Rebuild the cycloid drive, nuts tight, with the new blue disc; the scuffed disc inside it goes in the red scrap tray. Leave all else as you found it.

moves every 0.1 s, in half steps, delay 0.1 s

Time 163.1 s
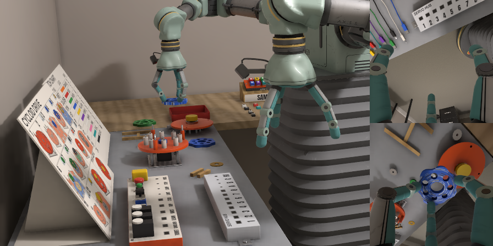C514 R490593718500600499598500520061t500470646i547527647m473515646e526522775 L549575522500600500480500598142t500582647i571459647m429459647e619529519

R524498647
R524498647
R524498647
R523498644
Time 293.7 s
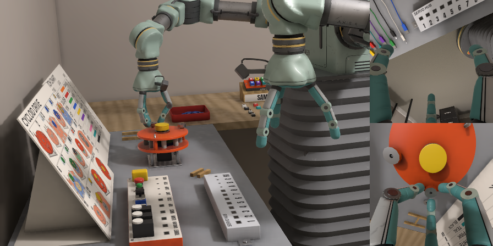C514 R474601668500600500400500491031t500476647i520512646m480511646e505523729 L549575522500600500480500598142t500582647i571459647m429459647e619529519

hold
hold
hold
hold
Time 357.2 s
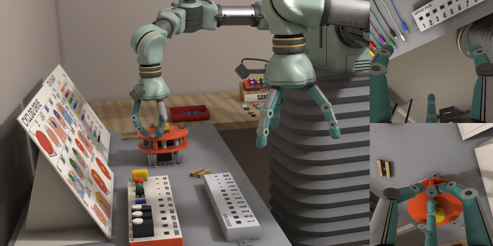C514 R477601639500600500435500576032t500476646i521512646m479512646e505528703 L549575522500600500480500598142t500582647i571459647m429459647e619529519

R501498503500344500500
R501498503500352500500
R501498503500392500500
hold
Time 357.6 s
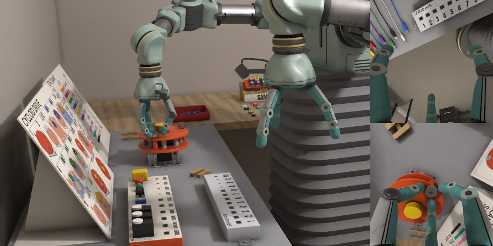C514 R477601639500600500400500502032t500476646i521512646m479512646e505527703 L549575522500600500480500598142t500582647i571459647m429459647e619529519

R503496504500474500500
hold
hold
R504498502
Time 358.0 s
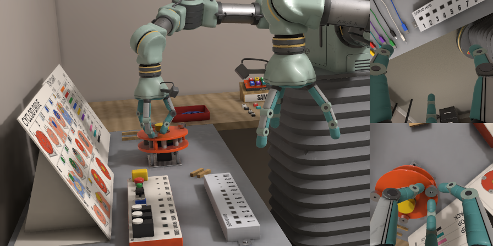C514 R477601639500600500403500475032t500476646i521512646m479512646e505526703 L549575522500600500480500598142t500582647i571459647m429459647e619529519

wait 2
Rt500504500i497498500m502499500
R501500503i496498500m503498500
R501502503t500504500
R501504503500504500500t500504500i496498500m503498500
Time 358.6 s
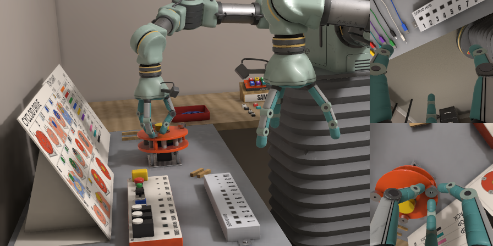C514 R478601639500600500403500475028t500479646i519511646m480511646e505526702 L549575522500600500480500598142t500582647i571459647m429459647e619529519

R503504504500518500500m503498500
R503504504500540500500t500499500m503498500
R503502504500576500500t500502499i497498498m502499499
R501500503500610500500t500506497i492496496m506497497
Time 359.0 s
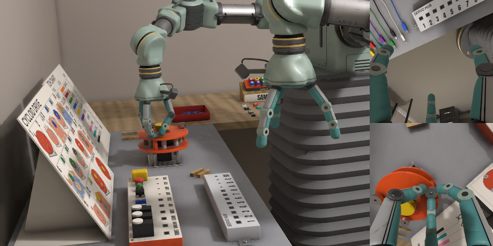C514 R478602639500600500401500483022t500481647i517509647m483510646e505526702 L549575522500600500480500598142t500582647i571459647m429459647e619529519

R502498501499634502500t500505498i493496497m505497497
R502498501499644502500t500506498i493497497m506496497
R503498504499648502500t500507497i492496496m507495496
R501498503500650500500t500508497i490496496m508494496
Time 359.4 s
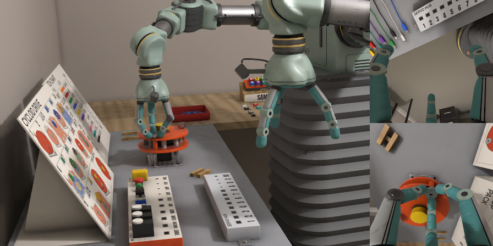C514 R477602639500600500412500547020t500482646i515508646m484510646e505528703 L549575522500600500480500598142t500582647i571459647m429459647e619529519

R501498503500652500500t500508496i489495494m510493495e499522497
R501496503500652500500t500509496i488494494
R501496503500650500500m511493494
R503496504499650502500
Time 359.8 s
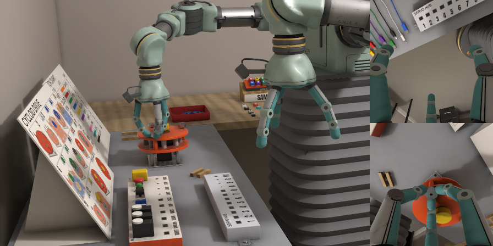C514 R477602639500600500475500597019t500483646i515509646m484510645e505531703 L549575522500600500480500598142t500582647i571459647m429459647e619529519

R503496504499650502500
R503496504500650500500e498526499
R502498501500652500500
R502498501500652500500
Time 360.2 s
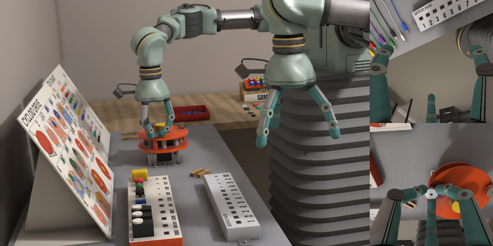C514 R477602639500600500554500584019t500483646i515509646m484510645e504534704 L549575522500600500480500598142t500582647i571459647m429459647e619529519

R502496501500652500500
R504496502500650500500
R504496502500650500500
R502496501500650500500e503530495
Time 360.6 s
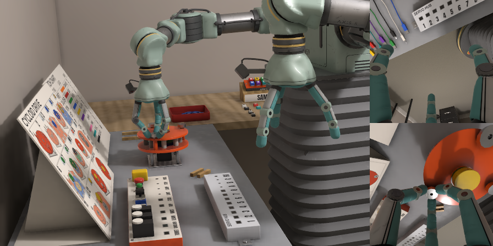C514 R477602639500600500599500516019t500483646i515508646m485510645e504538705 L549575522500600500480500598142t500582647i571459647m429459647e619529519

R502496501500650500500
R501496503500650500500
R504498502500650500500t500507497i489496495m508493496
R504496502500652500500t500506498i491498496m505494497
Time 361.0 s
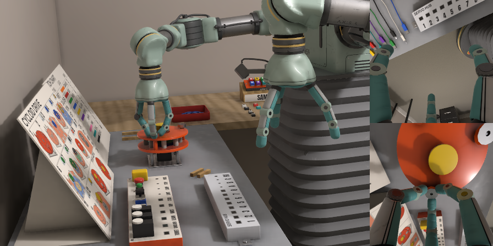C514 R477602639500600500579500438019t500483646i516508646m485510645e505542705 L549575522500600500480500598142t500582647i571459647m429459647e619529519

R504498502500652500500
R504498502500652500500t500506497i490498496
R504498502500650500500t500507497i488498495m506495497e506536488
R502498501500642500500t500508496i486499495m508493496
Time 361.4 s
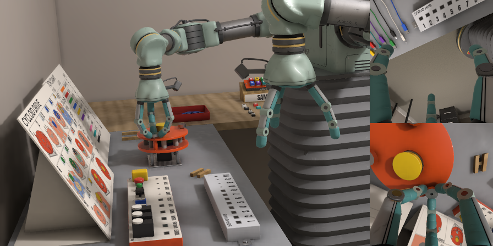C514 R478602639500600500507500400019t500483646i516506646m485510645e505546704 L549575522500600500480500598142t500582647i571459647m429459647e619529519

R499498502500604500500t500509496i485500494m509490495
R499498502500560500500i485502494
Ri485504494m507488494
Ri484505494m507487494
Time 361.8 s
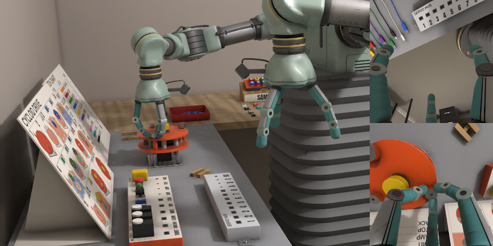C514 R478602639501600500447500415018t500483646i516504645m486512645e506551703 L549575522500600500480500598142t500582647i571459647m429459647e619529519

hold
R499496502499502502500
Ri484506495m506486495
hold
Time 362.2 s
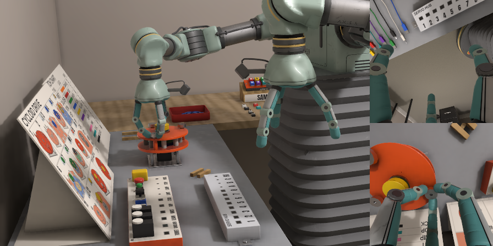C514 R478602639500600500444500417018t500483646i516504645m486512645e506551703 L549575522500600500480500598142t500582647i571459647m429459647e619529519

hold
Rt500505498i493500498m504494498
R501496503t500501500i503494500m500501500
R503494504t500499500i505494500m498502500
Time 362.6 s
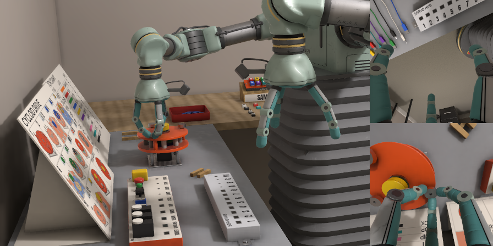C514 R477602639500600500444500417018t500482646i511512645m486510645e506551703 L549575522500600500480500598142t500582647i571459647m429459647e619529519

R503492504t500499499i505497500m497502500
R503480504t500497499i505499499m496502500
R503466504t500492499i509503499m492504500
R503456504t500484500i515509500m485507501
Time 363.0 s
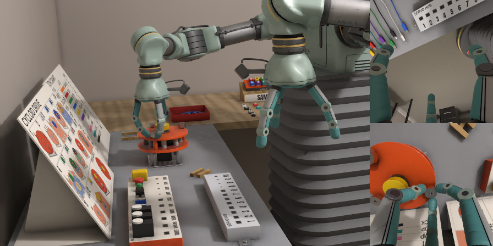C514 R477601639500600500443500418024t500480646i518508646m484512645e506550704 L549575522500600500480500598142t500582647i571459647m429459647e619529519

R504452505500494500500t500477500i520514501m478510501
R517444515500462500500t500474501i523516501m475513501
R533438528500424500500t500473500i524516500m474514500
R544430541500396500500t500473500i525515500m474514500
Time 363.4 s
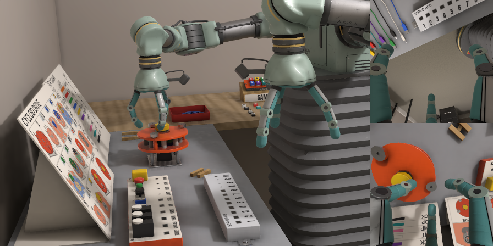C514 R478594639500600500448500415069t500456646i537520646m464522647e505545704 L549575522500600500480500598142t500582647i571459647m429459647e619529519

R551430546500382500500t500475500i525515500m474514500
R552428547501378498500t500478500i520512500m481510500
R553428545501376498500m489506499
R553428545501376498500
